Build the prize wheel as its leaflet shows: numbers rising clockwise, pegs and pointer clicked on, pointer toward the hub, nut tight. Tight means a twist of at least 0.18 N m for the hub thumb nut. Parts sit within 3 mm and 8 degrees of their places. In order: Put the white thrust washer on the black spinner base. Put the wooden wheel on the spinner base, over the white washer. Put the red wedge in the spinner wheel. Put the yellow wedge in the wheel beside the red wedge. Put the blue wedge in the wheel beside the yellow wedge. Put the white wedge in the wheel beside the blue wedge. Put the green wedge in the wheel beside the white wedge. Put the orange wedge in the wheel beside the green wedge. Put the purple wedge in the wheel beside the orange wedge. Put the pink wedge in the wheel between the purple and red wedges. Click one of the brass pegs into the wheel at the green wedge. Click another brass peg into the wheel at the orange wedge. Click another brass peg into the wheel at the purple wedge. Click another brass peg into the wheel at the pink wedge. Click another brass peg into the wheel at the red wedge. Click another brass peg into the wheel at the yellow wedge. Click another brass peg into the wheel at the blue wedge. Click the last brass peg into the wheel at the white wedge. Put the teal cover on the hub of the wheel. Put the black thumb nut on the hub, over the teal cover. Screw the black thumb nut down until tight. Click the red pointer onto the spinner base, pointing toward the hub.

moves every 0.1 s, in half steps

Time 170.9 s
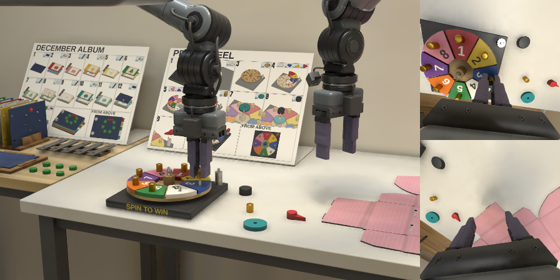C514 R560580535501600501582499558066e593466484 L495592534496600500591504458013e443492578

L499512498
L500516500
L501512502
hold
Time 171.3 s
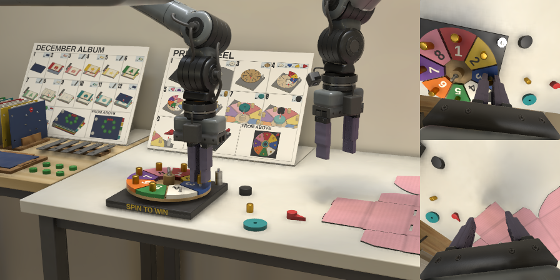C514 R560580535501600501582499558066e593466484 L495595534496600500591504458013e443493577

hold
hold
L499510498
L499516498
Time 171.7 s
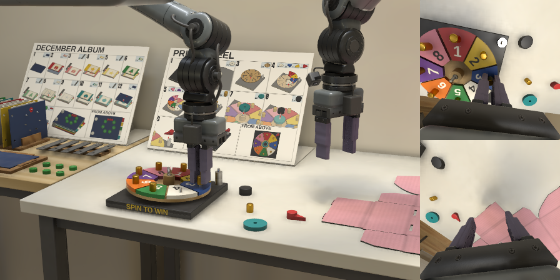C514 R560580535501600501582499558066e593466484 L495595534496600500591504458013e443494577

L499520498
L497522499
L497516499
L497510499
